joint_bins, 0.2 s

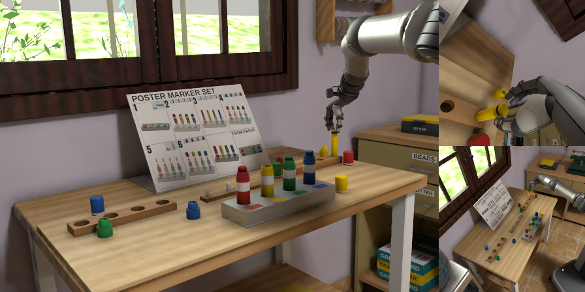R joints 113 74 -69 42 82 -39 -50, 96 -800 123, 0 0 -100, 25 -97 0, 31, tips 13 19 104, 20 62 105, 5 62 105, -8 34 55. Torso joints 831. Base. Camera 444 533 365, 2 -98 -21, -100 -1 -4

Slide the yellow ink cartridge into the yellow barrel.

125 131 137 125 123 131 129 99 128 126 128 128 128 128 128 128 128 128 128 128 128 128 128 128
